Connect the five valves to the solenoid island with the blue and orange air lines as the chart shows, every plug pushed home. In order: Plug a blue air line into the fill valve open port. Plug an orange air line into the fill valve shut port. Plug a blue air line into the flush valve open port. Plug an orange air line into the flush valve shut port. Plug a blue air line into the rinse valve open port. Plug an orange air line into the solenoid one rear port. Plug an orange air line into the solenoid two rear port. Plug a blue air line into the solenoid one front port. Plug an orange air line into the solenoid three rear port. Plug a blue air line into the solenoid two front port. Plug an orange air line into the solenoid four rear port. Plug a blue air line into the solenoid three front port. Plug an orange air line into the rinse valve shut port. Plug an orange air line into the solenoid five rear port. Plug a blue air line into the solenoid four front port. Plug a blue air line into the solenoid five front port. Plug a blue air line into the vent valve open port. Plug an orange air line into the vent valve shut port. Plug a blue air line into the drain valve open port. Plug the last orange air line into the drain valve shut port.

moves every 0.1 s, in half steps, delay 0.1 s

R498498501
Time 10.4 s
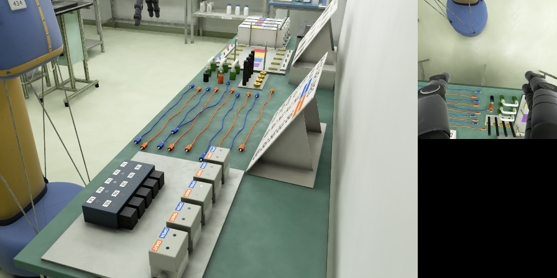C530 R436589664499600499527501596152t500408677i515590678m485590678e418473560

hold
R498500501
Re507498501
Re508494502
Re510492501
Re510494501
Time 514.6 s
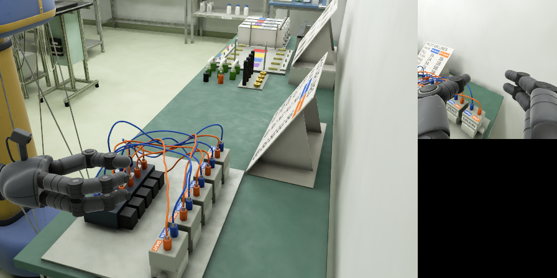C530 R462594378599500514514486402071t500453676i515546677m485546677e288552430

hold
hold
hold
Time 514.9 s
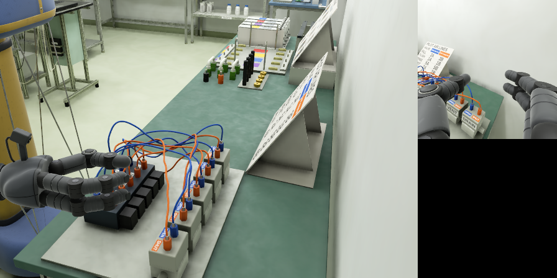C530 R462594378599500514514486402071t500453676i515546677m485546677e288552430

done
